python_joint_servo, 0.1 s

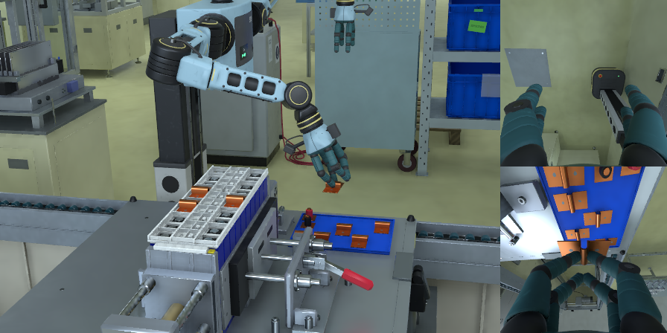R joints 81 96 -99 114 -112 48 123, 460 -453 157, 47 -5 -88, 10 100 0, 6, tips 19 -10 130, 19 12 130, -19 5 130, -19 -6 130. L joints -5 108 19 121 112 -92 125, 370 342 337, 0 0 -100, 0 -100 0, 112, tips 19 66 131, 19 -66 131, -19 -66 131, -19 66 131. Torso joints 820. Base. Camera 666 -2009 734, -25 91 -33, 97 25 -3
right.servo_j([1.412, 1.667, -1.723, 1.989, -1.958, 0.846, 2.142])
right.gripper.move(0.006)
right.move_thumb(0.019, -0.010, 0.130)
right.move_index(0.019, 0.012, 0.130)
right.move_middle(-0.019, 0.005, 0.130)
right.move_ring(-0.019, -0.006, 0.130)
left.servo_j([-0.082, 1.880, 0.323, 2.108, 1.958, -1.609, 2.179])
left.gripper.move(0.112)
left.move_thumb(0.019, 0.066, 0.131)
left.move_index(0.019, -0.066, 0.131)
left.move_middle(-0.019, -0.066, 0.131)
left.move_ring(-0.019, 0.066, 0.131)
torso.move(0.820)
base.move(0.000, 0.000, 0.000)

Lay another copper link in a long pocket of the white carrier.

right.servo_j([1.455, 1.858, -1.643, 2.030, -1.763, 0.916, 1.867])
right.gripper.move(0.000)
right.move_thumb(0.019, -0.003, 0.127)
right.move_index(0.019, 0.001, 0.126)
right.move_middle(-0.019, -0.007, 0.124)
right.move_ring(-0.019, 0.005, 0.125)
left.servo_j([-0.081, 1.880, 0.323, 2.108, 1.957, -1.609, 2.179])
